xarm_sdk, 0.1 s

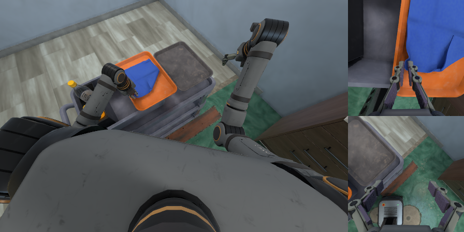R 583 -192 1101, 44 -5 -90, -1 -100 5, 106. L 412 312 937, 18 2 -98, 82 -55 14, 9. Camera 109 12 1527, 35 7 -93, 20 -98 0
right.set_servo_cartesian([583.2, -191.5, 1101.5, 176.5, -26.1, 0.8])
right.set_gripper_position(850)
left.set_servo_cartesian([412.2, 311.9, 937.0, 172.0, -6.6, 57.2])
left.set_gripper_position(71)

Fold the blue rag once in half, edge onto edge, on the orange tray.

right.set_servo_cartesian([583.2, -191.3, 1101.5, 176.6, -26.1, 0.8])
left.set_servo_cartesian([411.2, 313.0, 948.8, 172.0, -6.6, 57.2])
left.set_gripper_position(142)
